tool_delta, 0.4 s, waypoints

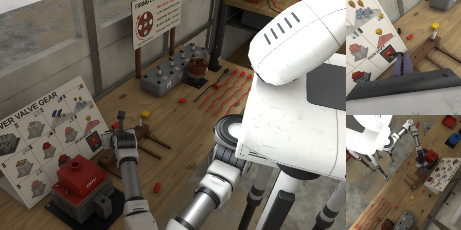R -175 826 849, -29 57 77, 94 0 35, 5. Base. Camera 957, 3 64 76, 100 -5 0

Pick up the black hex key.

R497500502500500500496 B500500500
